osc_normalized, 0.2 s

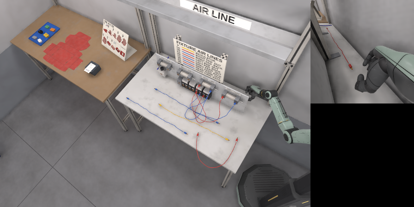R 682 228 85, -2 47 -88, 100 1 -1, 20, tips 22 29 129, 23 84 130, 8 52 90, -13 48 80. Base. Camera -398 753 1925, 50 13 -86, 0 -99 -15

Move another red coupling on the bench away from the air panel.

[0.110, 0.161, -0.147, 0.000, 0.000, 0.000, 0.65, 0.000, 0.000, 0.000, 0.000, 0.000, 0.000, 0.000, 0.000, 0.000, 0.000, 0.000, 0.000, 0.000, 0.000, 0.000]
